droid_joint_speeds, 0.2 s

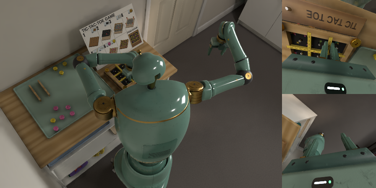R joints 82 88 -39 103 -155 160 -45, 405 -509 204, 0 0 -100, -17 -99 0, 75. L joints 108 20 -93 117 124 -106 -21, 417 36 54, 1 1 -100, -49 87 0, 9. Torso joints 191. Base. Camera -499 257 1386, 50 -17 -85, -23 -97 5

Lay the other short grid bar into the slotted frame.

[0.00, 0.00, 0.00, 0.00, 0.00, 0.00, 0.00, 0.32, -0.03, 0.02, 0.01, 0.00, -0.01, 0.02, -0.02, 1.00, 0.000, 0.000, 0.000, 0.00]
